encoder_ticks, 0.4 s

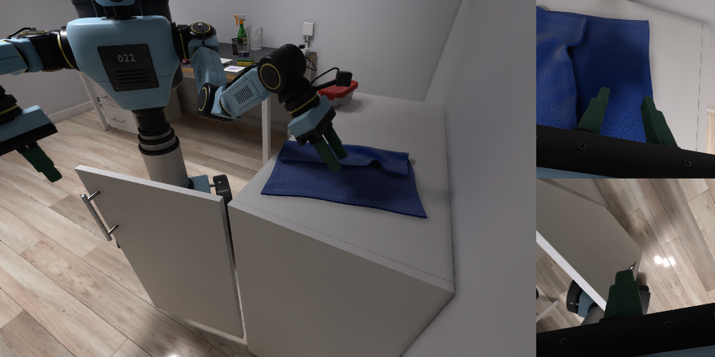R joints 91 32 -81 86 94 -89 29, 518 -126 856, 6 19 -98, 43 -89 -15, 0. L joints 66 -3 26 64 -43 -87 17, 657 432 869, 43 46 -78, 72 -69 -1, 41. Torso joints 98. Camera 1031 169 1155, -76 23 -61, 29 96 -1
3087,2415,1129,3027,3118,1037,2377,0,2798,2014,2341,2774,1563,1063,2238,41,98

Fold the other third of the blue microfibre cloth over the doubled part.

3087,2415,1129,3028,3118,1038,2377,0,2774,1906,2284,2817,1477,980,2336,41,98
